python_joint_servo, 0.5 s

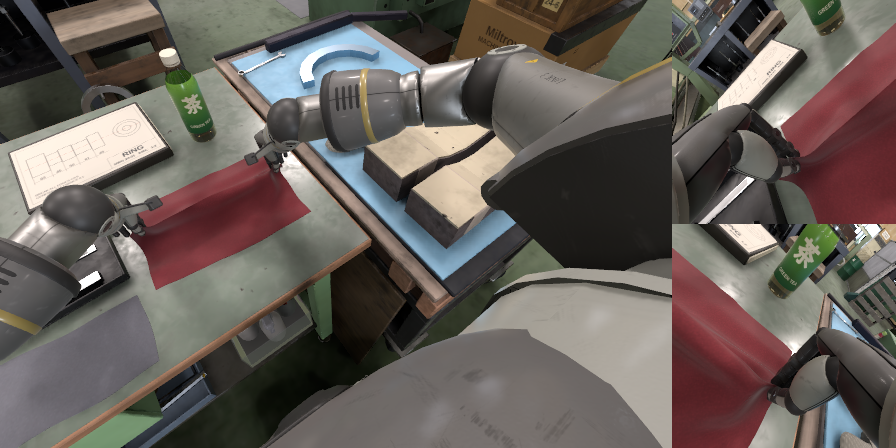R joints 75 45 -87 88 34 -50 65, 669 -214 791, 1 0 -100, 100 -3 1, 0, tips 12 25 104, 15 37 104, 3 37 105, -10 39 103, -23 40 92. L joints 64 26 -69 84 23 -65 59, 675 77 794, 1 0 -100, -100 2 -1, 0, tips 13 -29 105, 19 -39 104, 4 -39 105, -11 -38 102, -23 -40 92. Torso joints 222. Camera 190 -41 1307, 44 -32 -84, -59 -81 0
right.servo_j([1.314, 0.790, -1.521, 1.533, 0.593, -0.867, 1.137])
right.gripper.move(0.000)
right.move_thumb(0.012, 0.025, 0.104)
right.move_index(0.015, 0.037, 0.104)
right.move_middle(0.003, 0.037, 0.105)
right.move_ring(-0.010, 0.039, 0.103)
right.move_little(-0.023, 0.040, 0.092)
left.servo_j([1.123, 0.458, -1.208, 1.465, 0.404, -1.128, 1.030])
left.gripper.move(0.000)
left.move_thumb(0.013, -0.029, 0.105)
left.move_index(0.019, -0.039, 0.104)
left.move_middle(0.004, -0.039, 0.105)
left.move_ring(-0.011, -0.038, 0.102)
left.move_little(-0.023, -0.040, 0.092)
torso.move(0.222)

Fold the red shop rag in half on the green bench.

right.servo_j([1.403, 0.808, -1.528, 1.565, 0.686, -0.916, 1.088])
right.move_thumb(0.014, 0.041, 0.099)
right.move_index(0.016, 0.029, 0.100)
right.move_middle(0.004, 0.033, 0.102)
right.move_little(-0.023, 0.041, 0.092)
left.servo_j([1.197, 0.464, -1.198, 1.493, 0.476, -1.191, 1.002])
left.move_thumb(0.015, -0.052, 0.096)
left.move_index(0.016, -0.029, 0.100)
left.move_middle(0.004, -0.035, 0.103)
left.move_ring(-0.011, -0.039, 0.102)
left.move_little(-0.023, -0.039, 0.092)
